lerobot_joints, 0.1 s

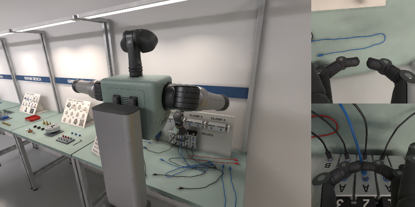R joints 72 21 -100 98 -70 -33 67, 501 -49 106, 25 2 -97, -12 99 -1, 0, tips 0 -10 130, 23 86 142, 0 3 129, -23 78 145. L joints 84 79 -97 98 -74 -3 -1, 457 501 203, 6 -3 -100, 34 94 0, 11, tips 0 15 129, 23 -101 130, 0 -14 131, -23 -101 130. Torso joints 924. Base. Camera -594 -458 793, 83 47 -31, 48 -88 -5
{"right_j1.pos": 72.3, "right_j2.pos": 21.3, "right_j3.pos": -100.1, "right_j4.pos": 98.3, "right_j5.pos": -69.9, "right_j6.pos": -32.6, "right_j7.pos": 66.6, "right_grip.pos": 0, "right_thumb_x.pos": 0.0, "right_thumb_y.pos": -10.2, "right_thumb_z.pos": 130.3, "right_index_x.pos": 23.0, "right_index_y.pos": 86.5, "right_index_z.pos": 141.7, "right_middle_x.pos": 0.0, "right_middle_y.pos": 3.3, "right_middle_z.pos": 129.5, "right_ring_x.pos": -23.0, "right_ring_y.pos": 78.1, "right_ring_z.pos": 145.3, "left_j1.pos": 84.3, "left_j2.pos": 79.1, "left_j3.pos": -96.8, "left_j4.pos": 98.0, "left_j5.pos": -73.8, "left_j6.pos": -2.7, "left_j7.pos": -1.4, "left_grip.pos": 9, "left_thumb_x.pos": 0.0, "left_thumb_y.pos": 15.1, "left_thumb_z.pos": 128.8, "left_index_x.pos": 23.0, "left_index_y.pos": -101.3, "left_index_z.pos": 130.4, "left_middle_x.pos": 0.0, "left_middle_y.pos": -13.6, "left_middle_z.pos": 130.7, "left_ring_x.pos": -23.0, "left_ring_y.pos": -101.2, "left_ring_z.pos": 130.5, "t1.pos": 923.8, "forward.pos": 0.0, "left.pos": 0.0, "turn_left.pos": 0.0}

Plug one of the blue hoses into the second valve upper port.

{"right_j1.pos": 72.2, "right_j2.pos": 21.1, "right_j3.pos": -100.1, "right_j4.pos": 96.7, "right_j5.pos": -69.0, "right_j6.pos": -32.2, "right_j7.pos": 65.0, "right_grip.pos": 0, "right_thumb_x.pos": 0.0, "right_thumb_y.pos": -3.2, "right_thumb_z.pos": 125.2, "right_index_x.pos": 23.0, "right_index_y.pos": 88.7, "right_index_z.pos": 140.1, "right_middle_x.pos": 0.0, "right_middle_y.pos": -4.7, "right_middle_z.pos": 125.4, "right_ring_x.pos": -23.0, "right_ring_y.pos": 77.8, "right_ring_z.pos": 145.4, "left_j1.pos": 84.3, "left_j2.pos": 79.1, "left_j3.pos": -96.8, "left_j4.pos": 98.0, "left_j5.pos": -73.8, "left_j6.pos": -2.7, "left_j7.pos": -1.4, "left_grip.pos": 9, "left_thumb_x.pos": 0.0, "left_thumb_y.pos": 15.6, "left_thumb_z.pos": 129.0, "left_index_x.pos": 23.0, "left_index_y.pos": -102.8, "left_index_z.pos": 129.4, "left_middle_x.pos": 0.0, "left_middle_y.pos": -14.1, "left_middle_z.pos": 130.8, "left_ring_x.pos": -23.0, "left_ring_y.pos": -103.1, "left_ring_z.pos": 129.4, "t1.pos": 923.8, "forward.pos": -0.1, "left.pos": 0.0, "turn_left.pos": 0.0}
